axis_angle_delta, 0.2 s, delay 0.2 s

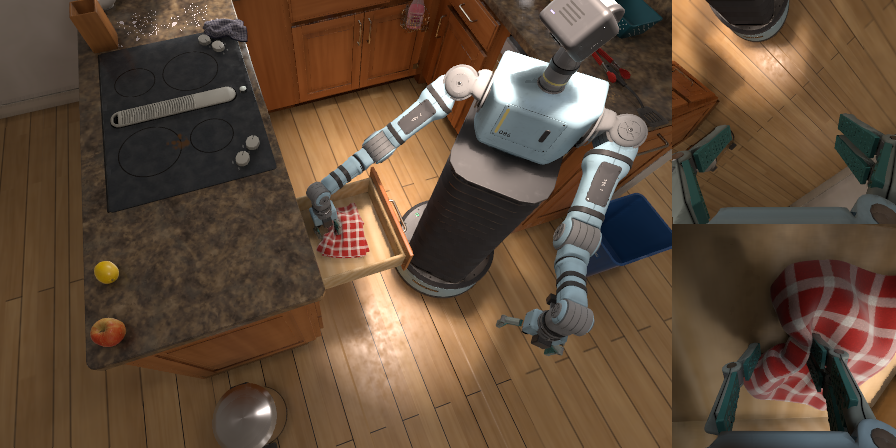R 426 -444 744, 4 15 -99, -75 65 7, 60. L 552 212 957, 0 0 -100, 0 100 0, 120. Camera 923 -159 1970, -39 -20 -90, -45 89 0

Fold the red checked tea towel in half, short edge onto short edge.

right position: 0.1 0.1 2.3; rotation: -0.59 -0.81 0.01 1.1
left position: 0.0 0.0 0.0
